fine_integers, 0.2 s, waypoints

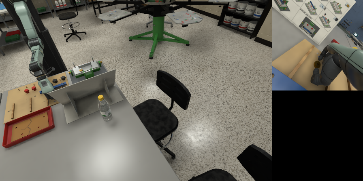R 764 -165 917, 0 0 -100, 99 -15 0, 22, tips 22 28 129, 22 85 130, 8 53 90, -13 48 80. Base. Camera 1830 -144 1747, -57 42 -71, 64 76 -7
76421,-16471,91674,-23832,-20458,69,2200,2228,2781,12915,2247,8502,12974,814,5279,8995,-1331,4833,7994,0,0,0

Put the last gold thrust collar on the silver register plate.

76427,-16377,91362,-23821,-20450,90,2270,2238,2749,12928,2187,8541,13015,815,5287,8997,-1343,4835,8010,1,0,1
